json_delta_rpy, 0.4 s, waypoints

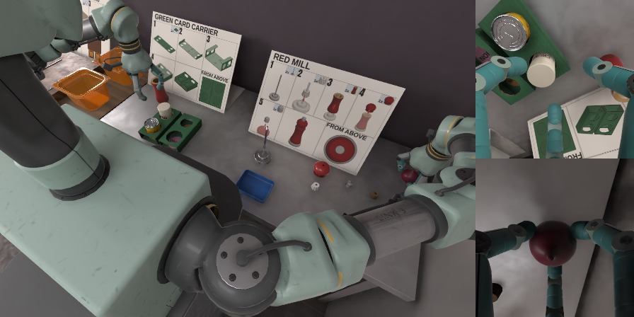R 618 -533 43, 19 -9 -98, -38 -93 1, 44, tips 0 -30 146, 24 13 145, -28 16 146. L 431 385 155, 0 0 -100, 5 100 0, 66, tips 0 41 146, 35 -21 146, -36 -21 147. Base. Camera -10 -242 682, 51 29 -81, 50 -87 0

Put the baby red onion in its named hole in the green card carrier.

{"right": {"position": {"x": -48.4, "y": 64.5, "z": 50.0}, "rotation": {"roll": 0.2, "pitch": 0.8, "yaw": 0.3}, "grip": 0.21, "thumb": {"thumb_x": 0.0, "thumb_y": 12.9, "thumb_z": -4.6}, "index": {"index_x": -16.6, "index_y": -8.9, "index_z": -7.6}, "middle": {"middle_x": 18.7, "middle_y": -10.7, "middle_z": -7.7}}, "left": {"position": {"x": -0.6, "y": 0.3, "z": 0.3}, "thumb": {"thumb_x": 0.0, "thumb_y": 0.1, "thumb_z": 0.0}, "index": {"index_x": -0.2, "index_y": -0.2, "index_z": -0.1}, "middle": {"middle_x": 0.1, "middle_y": 0.1, "middle_z": 0.0}}, "base": {"forward": 0.3, "left": -0.5, "turn_left": 0.0}}
